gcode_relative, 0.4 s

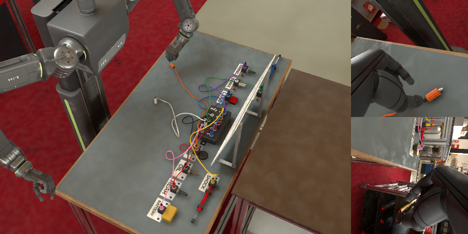R 155 -554 123, 44 -55 -71, 78 62 0, 12, tips 13 22 105, 13 57 105, 6 36 62, -8 34 56, -18 33 50. L 198 353 60, -1 0 -100, 50 86 -1, 11, tips 12 -22 105, 13 -56 105, 5 -36 63, -9 -33 56, -18 -33 50. Base. Camera 900 -897 1381, -31 55 -78, 89 46 -3

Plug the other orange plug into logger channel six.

T1 G91 G1 X0.0 Y0.0 Z0.0 A0.0 B0.0 C0.0 S12.5
T2 G91 G1 X-2.6 Y1.8 Z-10.1 A-0.4 B0.0 C-0.8 S11.3
